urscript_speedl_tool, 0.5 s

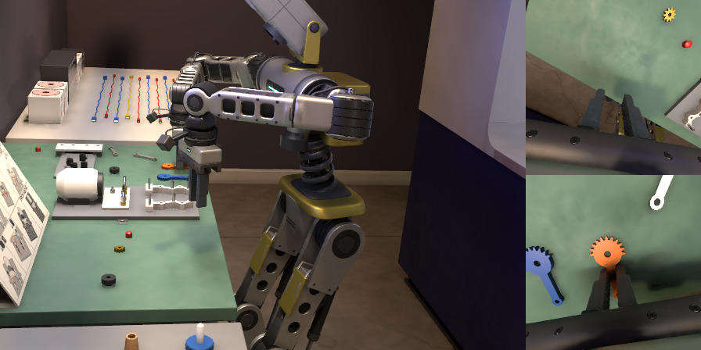R -196 635 1861, 0 100 0, -10 0 99, 11. L -98 515 1303, 0 100 0, -48 0 88, 26. Base. Camera 1547, 2 33 94, 100 -7 0

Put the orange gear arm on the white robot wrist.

speedl(in_tool([0.002, -0.004, -0.048, 0.00, 0.00, 0.02]), a=5) # right
rq_move(255) # right
speedl(in_tool([0.000, 0.000, 0.000, 0.00, 0.00, 0.00]), a=5) # left
rq_move(195) # left
set_base([0.000, 0.000, 0.000])
